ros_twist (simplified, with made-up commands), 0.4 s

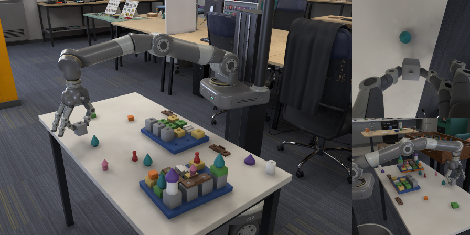R 817 91 85, 0 0 -100, 92 38 0, 38, tips 0 -33 175, 30 99 174, 0 29 178, -30 100 174. Base. Camera 854 1399 684, -32 -85 -42, -94 35 0

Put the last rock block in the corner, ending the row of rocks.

twist: {linear: {x: -0.137, y: 0.002, z: 0.093}, angular: {x: 0.00, y: 0.00, z: -0.02}}
gripper: {position: 0.023}
thumb: {thumb_x: 0.000, thumb_y: 0.000, thumb_z: 0.000}
index: {index_x: 0.000, index_y: -0.008, index_z: 0.004}
middle: {middle_x: 0.000, middle_y: 0.000, middle_z: 0.000}
ring: {ring_x: 0.000, ring_y: -0.011, ring_z: 0.004}
cmd_vel: {linear: {x: 0.000, y: 0.000}, angular: {z: 0.000}}
